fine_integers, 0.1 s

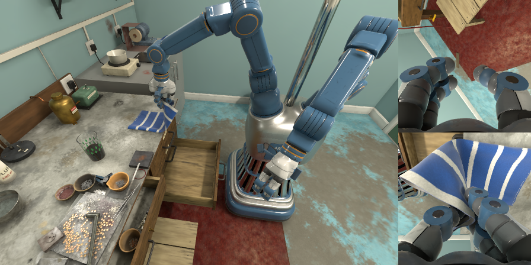R 176 -594 881, -1 -4 -100, 0 -100 4, 0, tips 0 -5 116, 17 9 120, -17 9 120. L 535 -190 863, 44 -38 -81, -62 53 -58, 22, tips 0 23 115, 15 -21 117, -15 -22 117. Camera 831 -347 1342, -72 -10 -69, -14 99 1
17567,-59376,88093,30967,-70,-115,0,0,-542,11609,1679,895,11996,-1686,880,11997,53527,-19029,86305,-11550,25206,-8073,2217,0,2327,11549,1496,-2147,11708,-1504,-2154,11710

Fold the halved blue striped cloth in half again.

17396,-61069,88376,31702,-205,-109,0,0,281,11092,1564,266,11688,-1549,186,11698,53559,-19039,86288,-11556,25213,-8059,2262,0,2292,11557,1519,-2201,11784,-1505,-2187,11737
